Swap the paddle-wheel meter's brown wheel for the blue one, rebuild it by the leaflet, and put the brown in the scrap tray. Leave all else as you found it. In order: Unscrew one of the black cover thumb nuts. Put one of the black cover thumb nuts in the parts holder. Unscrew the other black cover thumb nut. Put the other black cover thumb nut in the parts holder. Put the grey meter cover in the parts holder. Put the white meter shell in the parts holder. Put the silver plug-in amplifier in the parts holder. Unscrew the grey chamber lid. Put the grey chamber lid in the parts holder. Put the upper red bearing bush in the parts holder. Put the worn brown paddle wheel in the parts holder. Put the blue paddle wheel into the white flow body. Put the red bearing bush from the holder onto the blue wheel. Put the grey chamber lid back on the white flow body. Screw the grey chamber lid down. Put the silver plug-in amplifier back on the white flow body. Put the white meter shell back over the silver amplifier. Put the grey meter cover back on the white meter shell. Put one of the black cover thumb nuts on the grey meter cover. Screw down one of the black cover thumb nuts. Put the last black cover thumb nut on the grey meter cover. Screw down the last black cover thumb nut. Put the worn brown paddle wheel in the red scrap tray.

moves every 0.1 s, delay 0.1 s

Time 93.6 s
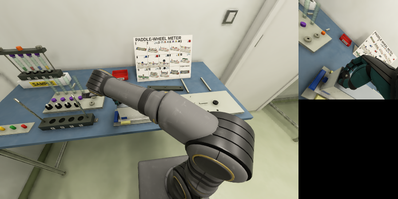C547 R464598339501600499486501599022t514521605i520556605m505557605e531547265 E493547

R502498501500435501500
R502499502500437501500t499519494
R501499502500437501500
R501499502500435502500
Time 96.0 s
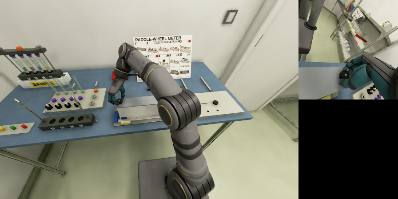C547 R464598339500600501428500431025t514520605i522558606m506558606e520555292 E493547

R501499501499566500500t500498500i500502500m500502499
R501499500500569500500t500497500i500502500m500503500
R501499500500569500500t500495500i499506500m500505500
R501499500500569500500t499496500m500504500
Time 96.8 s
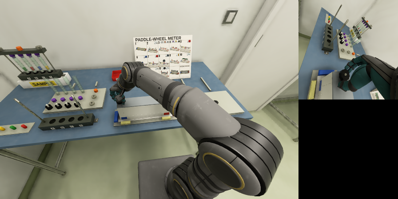C547 R464598339501600499431501572036t513515605i520564606m506564606e534547263 E493547

R499499500501565500500
R500498501501567500500
R500498502502569499500
R500498502502570499500
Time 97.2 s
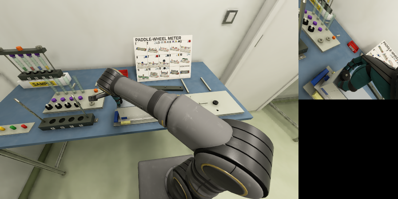C547 R464598339500600498501502600036t513515605i520564606m506564606e530547267 E493547

R500499502501570499500
R501499502501571499500t500502500i500498500m500499500
R501500501500563499500t500507500i500493500m500494500
R501500500500552499500
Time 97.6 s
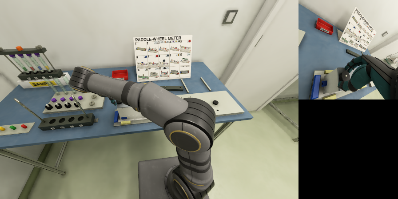C547 R464598339499600500578501563030t513518605i520560606m506561606e517553283 E493547

R501500500500528499500t500506500i500493500m500494500
R501500500500501499500t500501500i500493500m500494500
R501500500500472499500t500505499i500496499m499497499
R501499500500450500500t501512497i499494498m499495498
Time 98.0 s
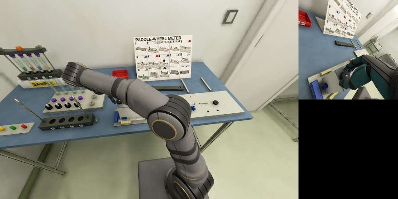C547 R464598339500600500577500564024t513520605i520555606m505557606e514554286 E493547

R501499500500437500500t501520494i499492497m499492496
R502499500500431500500t501520494i499491497
R502499500500430500500t501520494i499490497m500490497
R502499500500430500500t500520494m500491497
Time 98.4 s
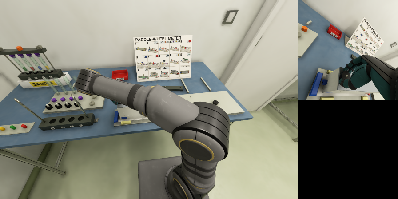C547 R463598339500600499519501598021t514522604i521554605m505557605e527548271 E493547

R502499501501432500500
R503499501501434501500
R503499502501435501500
R503499503500436501500
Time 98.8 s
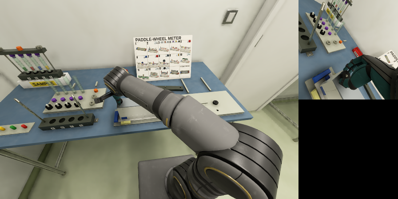C547 R464598339501600499444501583021t514522604i521555605m505557605e534547262 E493547

R502499503500436501500
R502499503500434501500
R501499503500432501500t498519494
R501499504500430501500
